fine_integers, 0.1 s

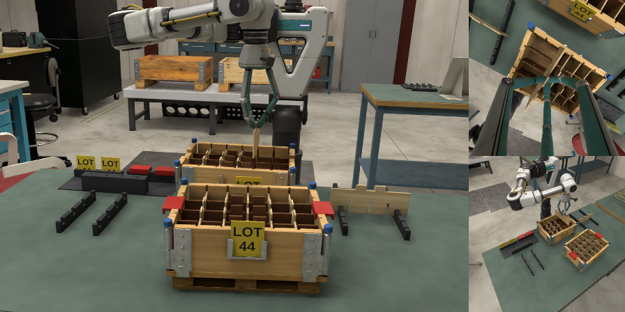R 404 -85 231, 0 3 -100, 1 -100 -3, 1, tips 0 -9 199, 4 4 199, -5 4 199. Base. Camera 1520 -5 507, -94 -11 -31, -13 99 2
40381,-8543,23134,-31087,-129,8,114,0,-859,19904,399,397,19895,-529,411,19862,0,0,0

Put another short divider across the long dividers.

40382,-8537,22945,-31086,-106,7,0,0,-8,19609,-485,-230,19496,263,-177,19535,5,-7,1
